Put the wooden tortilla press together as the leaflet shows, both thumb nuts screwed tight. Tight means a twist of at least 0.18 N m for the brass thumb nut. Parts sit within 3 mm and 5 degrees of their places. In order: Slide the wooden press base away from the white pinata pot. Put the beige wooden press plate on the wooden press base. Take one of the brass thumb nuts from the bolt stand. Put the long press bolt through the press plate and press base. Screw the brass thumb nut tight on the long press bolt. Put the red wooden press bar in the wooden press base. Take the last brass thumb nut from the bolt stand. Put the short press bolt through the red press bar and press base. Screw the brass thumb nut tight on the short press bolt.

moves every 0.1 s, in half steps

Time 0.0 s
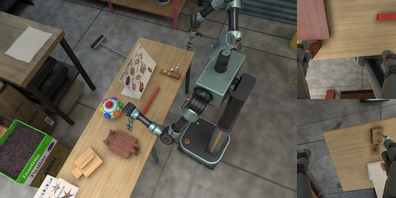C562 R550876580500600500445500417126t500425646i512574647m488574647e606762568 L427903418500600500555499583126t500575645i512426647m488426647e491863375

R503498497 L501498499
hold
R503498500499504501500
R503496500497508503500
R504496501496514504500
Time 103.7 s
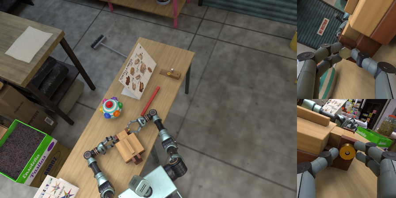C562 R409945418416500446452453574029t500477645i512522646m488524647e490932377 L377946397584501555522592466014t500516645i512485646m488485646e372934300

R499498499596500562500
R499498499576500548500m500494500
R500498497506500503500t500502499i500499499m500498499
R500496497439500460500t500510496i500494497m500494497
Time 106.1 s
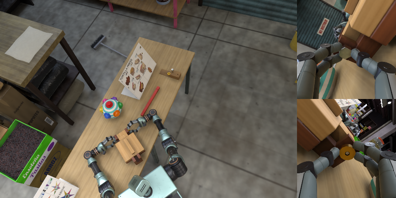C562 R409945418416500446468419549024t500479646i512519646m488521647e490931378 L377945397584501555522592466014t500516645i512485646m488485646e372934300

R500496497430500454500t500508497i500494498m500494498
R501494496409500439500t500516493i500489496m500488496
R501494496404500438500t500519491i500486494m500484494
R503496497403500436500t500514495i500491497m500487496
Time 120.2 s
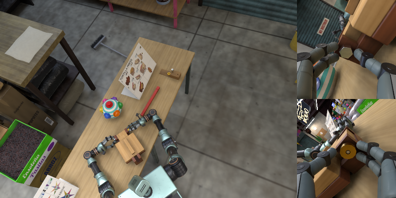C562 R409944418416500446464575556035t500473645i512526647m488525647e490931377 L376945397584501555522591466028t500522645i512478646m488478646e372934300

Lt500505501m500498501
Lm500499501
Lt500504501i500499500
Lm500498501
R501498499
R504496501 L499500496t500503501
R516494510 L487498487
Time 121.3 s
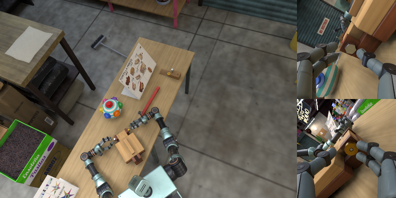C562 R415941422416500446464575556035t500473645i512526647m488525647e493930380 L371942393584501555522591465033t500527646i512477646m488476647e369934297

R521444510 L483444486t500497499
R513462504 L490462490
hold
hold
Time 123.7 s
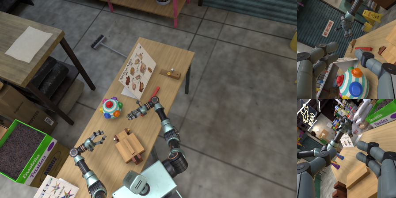C562 R417896423416500446464575556035t500473645i512526647m488525647e496893381 L368896391584501555522591466030t500524645i512477646m488477647e367898295

R503454497e496452504 L501454496e499452504
R503452497e496452504 L503452497e499452504
R500454497e494452503 L501454499e499452504
R500464497e493454504 L501464499e497452506
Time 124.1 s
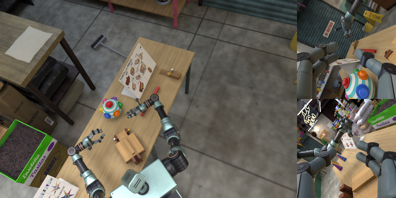C562 R417886423416500446464575556035t500473645i512526647m488525647e496884381 L368887391584501555522591466030t500524645i512477646m488477647e367888295

R500474497e493462504 L500474497e497462506
Re494478503 Le499478504
hold
R501496499
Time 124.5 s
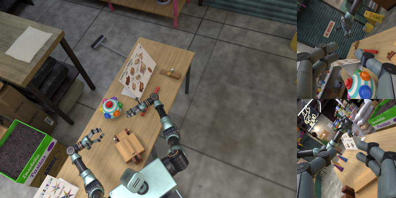C562 R417884423416500446464575556035t500473645i512526647m488525647e496879381 L368884391584501555522591465030t500524645i512477646m488477647e367883295

hold
hold
R501496496
B500498500
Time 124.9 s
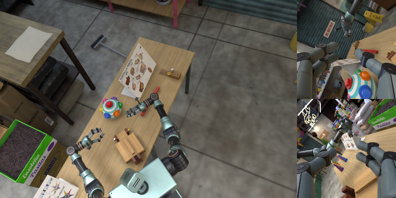C562 R417883423416500446464575556035t500473645i512526647m488525647e496879381 L368884391584501555522591466030t500524645i512477646m488477647e367884295

B501494501
B502487502
B503481503
B503475504
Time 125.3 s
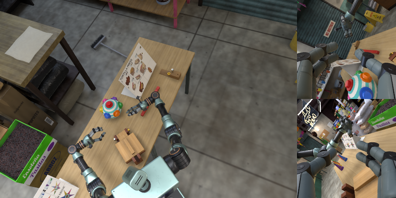C562 R420883427416500445464575556035t500473645i512526647m488525647e499879384 L371884394583500555522591466030t500524645i512477646m488477647e371884298

B504469505
L506496500 B505464505
B506459506
B507454507
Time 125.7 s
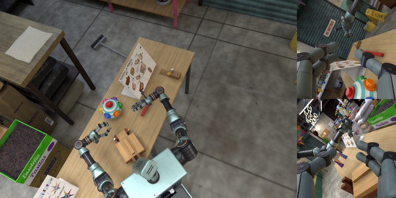C562 R429883435417500444463575555035t500473645i512526647m488525647e508879394 L380884402583501556523591466030t500524645i512477646m488477647e381884307

B507448508
B508444509
B508440509
B509436510
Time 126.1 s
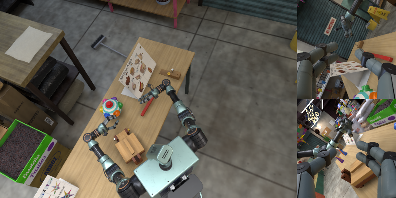C562 R444883452419500442461575554035t500473645i512526647m488525647e523879411 L396884418581501559524591467030t500524645i512477646m488477647e398884320

B509435510
B511430511
B511428511
B511427511
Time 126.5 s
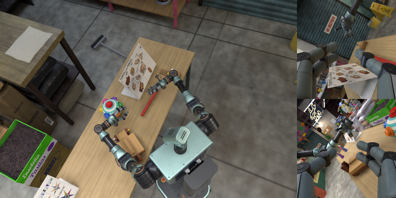C562 R460883471421500439460575553035t500473645i512526647m488525647e540879433 L414884436579501561525591467030t500524645i512477646m488477647e418884338

B510425511
B510426511
B511424512
B511425512
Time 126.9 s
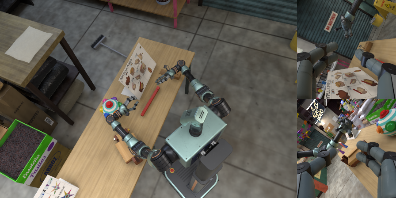C562 R478883493423500436458575551035t500473645i512526647m488525647e559879457 L433884455577501564526591468030t500524645i512477646m488477647e440884358

B511426511
B511426511
B510428511
B510430511
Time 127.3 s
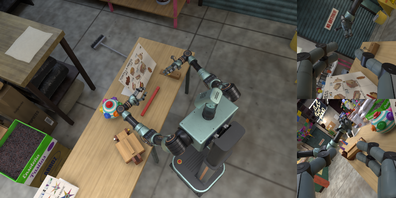C562 R494883514425500434456575550035t500473645i512526647m488525647e576879480 L450884475575501566527591469030t500524645i512477646m488477647e460884378

B510433510
B509437509
B508442509
B508445509
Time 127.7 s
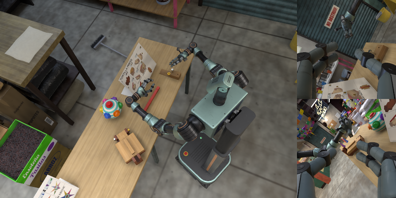C562 R506883531427500432455575549035t500473645i512526647m488525647e590879502 L463884491573501568527591470030t500524645i512477646m488477647e478884396

B507450508
B506454507
B506460506
B505464505
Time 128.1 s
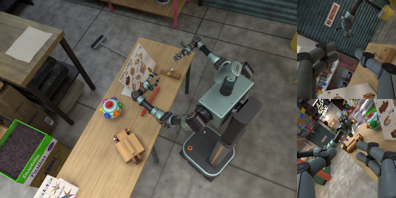C562 R515883545428500431454575548035t500473645i512526647m488525647e600879518 L473884504572501570528591470030t500524645i512477646m488477647e490884410

B504470504
B503476504
B503482503
B502488502
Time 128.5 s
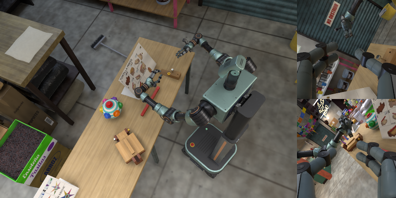C562 R520883553429500430453575547035t500473645i512526647m488525647e605879527 L479884512571501571528591471030t500524645i512477646m488477647e497884417

B501494501
hold
hold
hold
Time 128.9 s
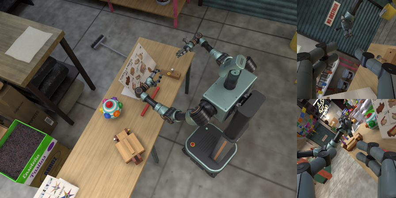C562 R520883553429500430453575547035t500473645i512526647m488525647e606879528 L479884512571501571528591471030t500524645i512477646m488477647e498884418

hold
hold
L503532506500500525500t500502500i500499500m500498499
L504568510501502551500t500504500i500496500m500496499
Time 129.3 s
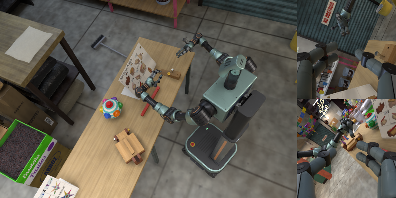C562 R521883554429500430453575547035t500473645i512526647m488525647e606879528 L479889513570509571517594471031t500525645i512476646m488477646e498883419

L503588508501508565500m500496500
L499596504500512572500t500504500i500496500m500495500
L493594499498516574500t500503500i500497500
L490592493498522574500t500504500i500496500m500495500
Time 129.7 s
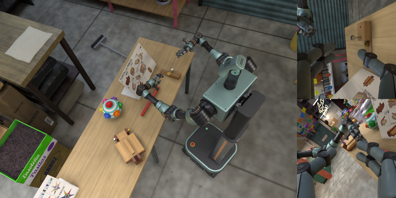C562 R520883554429500430453575547035t500473645i512526647m488525647e606879528 L478910514563543564466590472041t500529645i512472646m488472646e499883422

L484584485495528571500m500497500
L478580479494532569500t500504500i500496500m500496500
L473574474493536568500
L470568468491540564500t500503500i500497500m500497500
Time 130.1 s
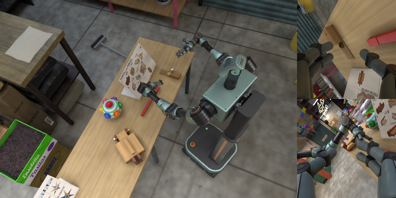C562 R521883554429500430453575547035t500473645i512526647m488525647e606879528 L473926510550571550427565482048t500533645i512468646m488468646e501882425

L466558464488544561500
L461552460485548558500
L458542457482550555500
L455536454480554553500
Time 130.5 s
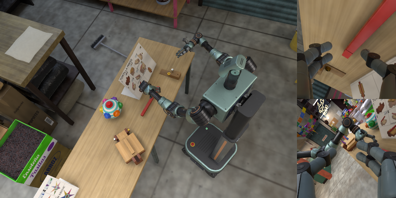C562 R521883554429500430453575547035t500473645i512526647m488525647e606879528 L463940500526593525404524512051t500534645i512467646m488467646e503882428

L453526454477554547500
L453516454475554543500
L460508461476546536500
L471502469481534526500
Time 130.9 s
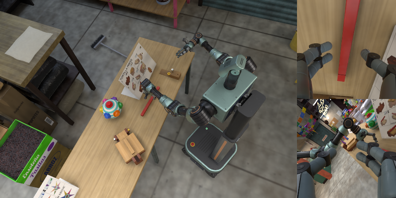C562 R521883554429500430453575547035t500473645i512526647m488525647e606879528 L454943492506600505409503541051t500534645i512467646m488467646e505881431

L484500482489520514500
hold
hold
hold
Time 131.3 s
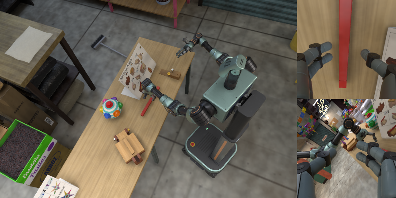C562 R521883554429500430453575547035t500473645i512526647m488525647e606879528 L451944490500600500413500549051t500534645i512467646m488467646e506881431

L505520489499498501500
L508542480
L507550484
L503544491
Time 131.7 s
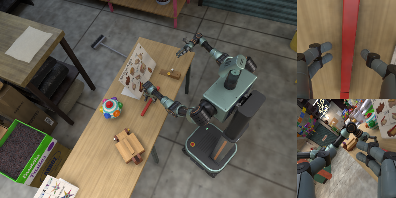C562 R521883554429500430453575547035t500473645i512526647m488525647e606879528 L452952487499600499413500548051t500534645i512467646m488467646e507883430

L501526499
hold
L501498499
Lt500496500i500504500m500504500
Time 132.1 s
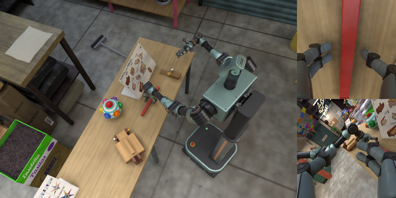C562 R521883554429500430453575547035t500473645i512526647m488525647e606879528 L452955487499600500413500548051t500534645i512467646m488467646e506882430

Lt500488500i500511500m500511500
Li500512500m500511500
Lt500488500i500512500m500511500
Lt500488500i500511500m500511500
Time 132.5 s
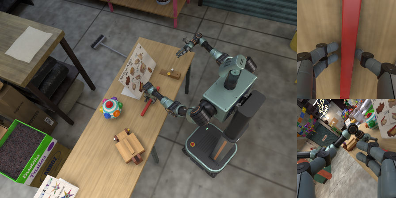C562 R521883554429500430453575547035t500473645i512526647m488525647e606879528 L452955487499600500413500548029t500523645i512478646m488477646e506882430

Lt500498500i500501500m500501500
Lt500493497i500505498m500505498
Lt500482492i500514495m500513495
Lt500472486i500522491m500522491
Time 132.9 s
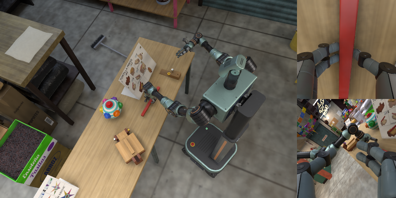C562 R521883554429500430453575547035t500473645i512526647m488525647e606879528 L452955487499600500412500548019t500517645i512482646m488482646e506882430

Lt500473486i500522491m500522491
Lt500473485i500523490m500522491
Lt500473486
hold
hold
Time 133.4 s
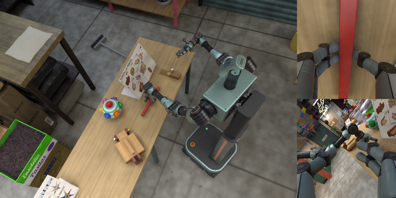C562 R521883554429500430453575547035t500473645i512526647m488525647e606879528 L452955487499600500413500548018t500517644i512482646m488482646e506882430

L501484499
L501468499
L501448499
L503436497503496500500
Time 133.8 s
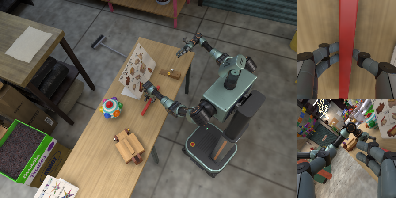C562 R520883554429500430453575547035t500473645i512526647m488525647e606879528 L452949487499600500413500548018t500517644i512482646m488482646e507883430

L503448497508482497500
L504470496514466491500
L506480494520456486500
L503476494522452486500
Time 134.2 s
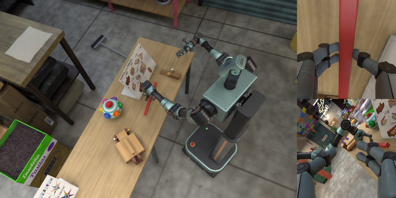C562 R521883554429500430453575547035t500473645i512526647m488525647e606879528 L453941488504599510404501529018t500517644i512482646m488482646e507886425

L506472494522450483500
L508468494522448480500
L511464494521448476500
L511462494519450474500
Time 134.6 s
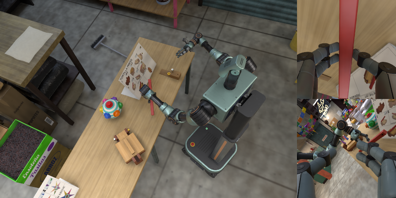C562 R521883554429500430453575547035t500473645i512526647m488525647e606879528 L455935487510596528401513493018t500517644i512482646m488482646e506889417

L511460494518450473500
L514460494519452471500
L517454494519454469500
L520452491518454464500
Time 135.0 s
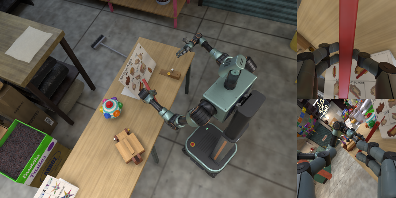C562 R520883554429500430453575547035t500473645i512526647m488525647e606879528 L458926487517588545414535463018t500517644i512482646m488482646e505892407

L522452491515456462500
L525450491514458460500
L528450491514462457500
L532448487513462455500
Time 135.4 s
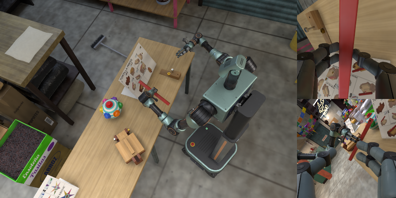C562 R520883553429500430453575547035t500473645i512526647m488525647e606879528 L462917486523578558438558446018t500517644i512482646m488482646e504893397

L534448485512466453500
L535448484511470452500
L539450482508472449500
L544450481506474445500
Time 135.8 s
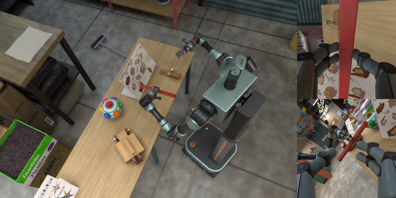C562 R520883553429500430453575547035t500473645i512526647m488525647e606879528 L471905484533562571481578441018t500517644i512482646m488482646e503893386

L546450481503478445500
L548452479502482443500
L552454478501484442500
L552456475498486442500
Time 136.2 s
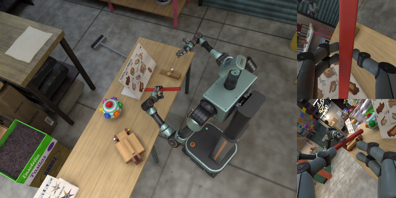C562 R520883553429500430453575547035t500473645i512526647m488525647e606879528 L481895480544545578523578442018t500517644i512482646m488482646e504892375

L556456474495490442500
L556458474493494441500
L555460472492498442500
L555460469489500442500
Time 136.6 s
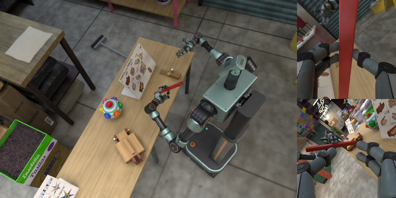C562 R520883553429500430453575547035t500473645i512526647m488525647e606879528 L493885474555528579556558440018t500517644i512482646m488482646e506891366

L555462469489502442500
L556462468486504442500
L555464467485508444500
L553464465484510445500
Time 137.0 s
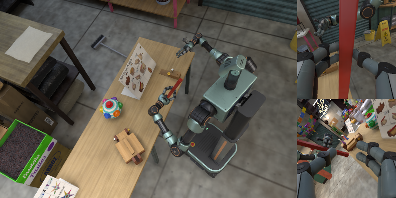C562 R520883553429500430453575547035t500473645i512526647m488525647e606879528 L504877468565511575572524434018t500517644i512482646m488482646e508889358

L545470471485510455500
L528476477484508468500
L488484486476500488500
L452492495469492503500
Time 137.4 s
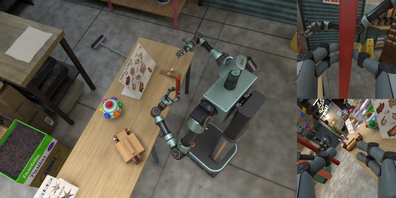C562 R521883553429500430453575547035t500473645i512526647m488525647e606879528 L509872463570505571572497430018t500517644i512482646m488482646e507886353

L456494499479492507500
L482496499
L501498499499500501500t500474487i500524490
hold
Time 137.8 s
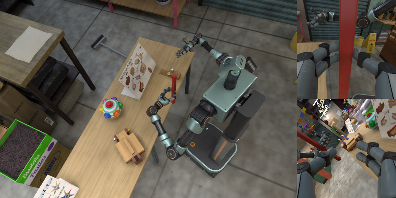C562 R520883553429500430453575547035t500473645i512526647m488525647e606879528 L503872463567514573574492433018t500517644i512482646m488482646e501881352

hold
L501498499
hold
hold
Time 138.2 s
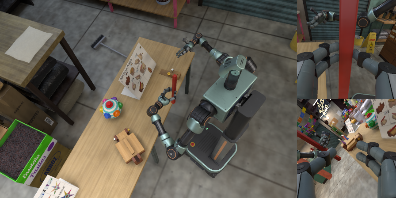C562 R520883553429500430453575547035t500473645i512526647m488525647e606879528 L503872463567515573574493433018t500517644i512482646m488482646e501881352

L501500499
hold
hold
hold
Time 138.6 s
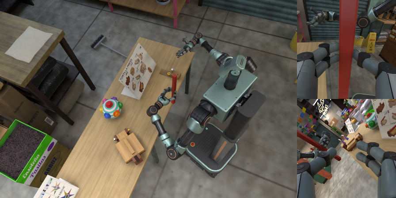C562 R520883553429500430453575547035t500473645i512526647m488525647e606879528 L503872464567515573574493433018t500517644i512482646m488482646e501881352

L457496492479492507500
L413496483458484512500
L392496473449480515500
L391502466451480513500
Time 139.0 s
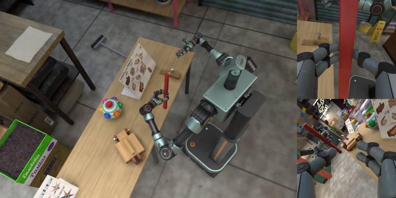C562 R520883553429500430453575547035t500473645i512526647m488525647e606879528 L485873460557541571582482445018t500517644i512482646m488482646e490870349

L396508458455478512500
L405516455459478511500
L410520449461478509500
L410526443461476509500
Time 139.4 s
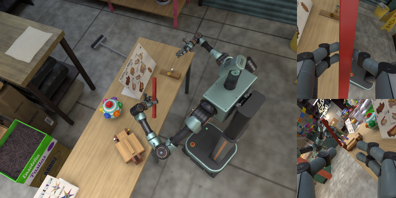C562 R520883553429500430453575547035t500473645i512526647m488525647e606879528 L463878450542565563590474466018t500517644i512482646m488482646e483860348

L414530439463476509500
L418534438466476509500
L421536435466476509500
L424540432468476508500
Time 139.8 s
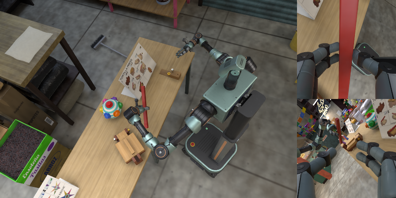C562 R520883553429500430453575547035t500473645i512526647m488525647e606879528 L445886437528581551596474489018t500517644i512482646m488482646e481855347

L428542428468476508500
L434544427469476506500
L435544426470474508500
L435548423470474508500
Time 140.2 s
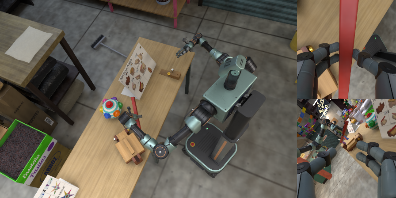C562 R520883553429500430453575547035t500473645i512526647m488525647e606879528 L429897421516592536597478513018t500517644i512482646m488482646e480855348

L439548422472474506500
L445550422472474506500
L449550420473472507500
L452550417473472507500
